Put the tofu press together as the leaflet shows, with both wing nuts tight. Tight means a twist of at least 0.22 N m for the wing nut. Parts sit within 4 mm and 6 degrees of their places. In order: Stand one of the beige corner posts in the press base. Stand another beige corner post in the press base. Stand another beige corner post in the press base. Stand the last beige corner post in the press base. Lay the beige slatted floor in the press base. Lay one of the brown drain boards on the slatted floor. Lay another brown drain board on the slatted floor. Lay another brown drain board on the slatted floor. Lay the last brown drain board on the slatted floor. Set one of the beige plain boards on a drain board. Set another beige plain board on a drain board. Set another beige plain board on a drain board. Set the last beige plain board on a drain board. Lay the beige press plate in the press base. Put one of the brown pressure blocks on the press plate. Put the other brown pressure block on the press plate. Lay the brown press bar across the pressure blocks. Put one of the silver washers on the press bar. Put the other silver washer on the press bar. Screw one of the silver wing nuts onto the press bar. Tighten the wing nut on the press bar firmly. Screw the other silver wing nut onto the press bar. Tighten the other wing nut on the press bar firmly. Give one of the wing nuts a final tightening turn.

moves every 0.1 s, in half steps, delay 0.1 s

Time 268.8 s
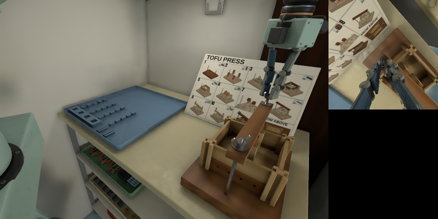C527 R578540361500600502535501406017e510458307

R500512500
R500514500
R500512500
R500506500
hold
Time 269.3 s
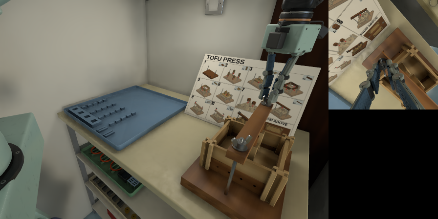C527 R578543361500600501535501406017e511459307

hold
R500500500500546500500
R500500500500592500500
R500500502500606500500
R500500502500608500500
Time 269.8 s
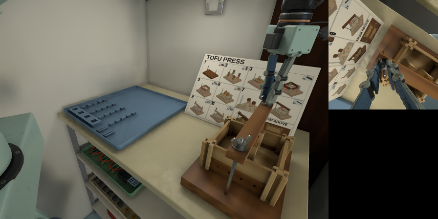C527 R578543362501600502501502400017e510458309

R502500502500608500500
R502500502500606500500
R502500500500606500500
R502500500500606500500
R502500500500608500500
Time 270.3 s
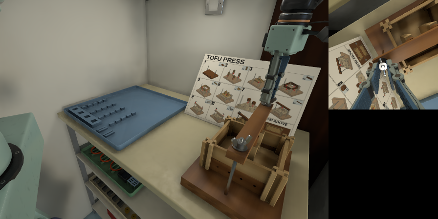C527 R578543363501600501415502448017e507457313

R502500500500608500500
R502500500500606500500
R502500500500608500500
R502500500500608500500
R502500500500608500500
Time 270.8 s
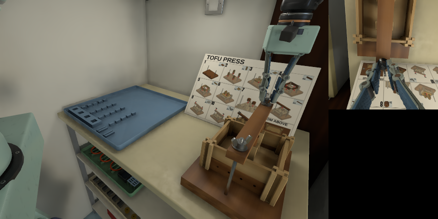C527 R579543363501600499411501546017e505457318

R502500498500608500500
R502500498500606500500
R502500498502608500500
R502500498500608500500
R500500498500608500500
